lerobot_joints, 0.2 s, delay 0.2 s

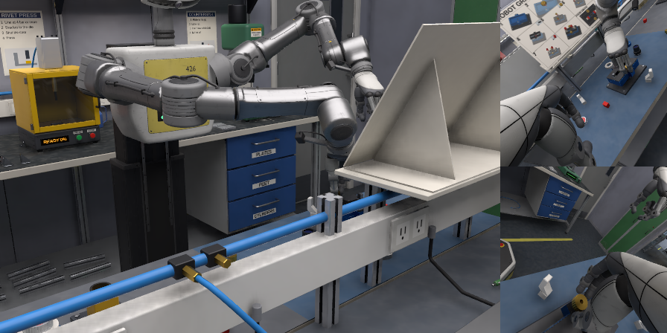R joints 86 14 -70 60 118 -73 -68, 635 147 87, 0 1 -100, -55 83 1, 29, tips 15 28 135, 26 74 136, 7 74 135, -11 44 71. L joints 13 117 -21 134 87 -33 29, 501 420 213, 0 0 -100, -94 34 0, 12, tips 16 -31 122, 18 -71 123, 7 -47 80, -11 -43 71. Torso joints 711. Camera 1452 -762 501, -76 59 -27, 62 79 -2
{"right_j1.pos": 85.6, "right_j2.pos": 13.8, "right_j3.pos": -70.4, "right_j4.pos": 59.8, "right_j5.pos": 118.1, "right_j6.pos": -72.6, "right_j7.pos": -67.5, "right_grip.pos": 28, "right_thumb_x.pos": 14.9, "right_thumb_y.pos": 28.4, "right_thumb_z.pos": 134.5, "right_index_x.pos": 25.6, "right_index_y.pos": 73.7, "right_index_z.pos": 135.8, "right_middle_x.pos": 6.8, "right_middle_y.pos": 73.8, "right_middle_z.pos": 135.4, "right_ring_x.pos": -10.6, "right_ring_y.pos": 43.6, "right_ring_z.pos": 71.5, "left_j1.pos": 13.5, "left_j2.pos": 117.0, "left_j3.pos": -20.9, "left_j4.pos": 134.0, "left_j5.pos": 87.0, "left_j6.pos": -32.8, "left_j7.pos": 29.3, "left_grip.pos": 12, "left_thumb_x.pos": 16.4, "left_thumb_y.pos": -30.9, "left_thumb_z.pos": 122.4, "left_index_x.pos": 17.7, "left_index_y.pos": -71.4, "left_index_z.pos": 123.5, "left_middle_x.pos": 6.6, "left_middle_y.pos": -46.8, "left_middle_z.pos": 80.1, "left_ring_x.pos": -10.7, "left_ring_y.pos": -43.1, "left_ring_z.pos": 70.8, "t1.pos": 711.4}

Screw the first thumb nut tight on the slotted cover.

{"right_j1.pos": 85.8, "right_j2.pos": 13.1, "right_j3.pos": -70.4, "right_j4.pos": 58.5, "right_j5.pos": 118.0, "right_j6.pos": -74.1, "right_j7.pos": -68.3, "right_grip.pos": 28, "right_thumb_x.pos": 14.8, "right_thumb_y.pos": 28.9, "right_thumb_z.pos": 134.5, "right_index_x.pos": 25.7, "right_index_y.pos": 72.7, "right_index_z.pos": 135.8, "right_middle_x.pos": 6.9, "right_middle_y.pos": 73.4, "right_middle_z.pos": 135.0, "right_ring_x.pos": -10.6, "right_ring_y.pos": 43.5, "right_ring_z.pos": 71.1, "left_j1.pos": 13.5, "left_j2.pos": 116.9, "left_j3.pos": -20.8, "left_j4.pos": 134.0, "left_j5.pos": 87.0, "left_j6.pos": -32.8, "left_j7.pos": 29.3, "left_grip.pos": 11, "left_thumb_x.pos": 16.5, "left_thumb_y.pos": -30.5, "left_thumb_z.pos": 122.3, "left_index_x.pos": 17.5, "left_index_y.pos": -71.3, "left_index_z.pos": 123.5, "left_middle_x.pos": 6.2, "left_middle_y.pos": -47.4, "left_middle_z.pos": 80.0, "left_ring_x.pos": -10.8, "left_ring_y.pos": -43.1, "left_ring_z.pos": 70.4, "t1.pos": 711.3}
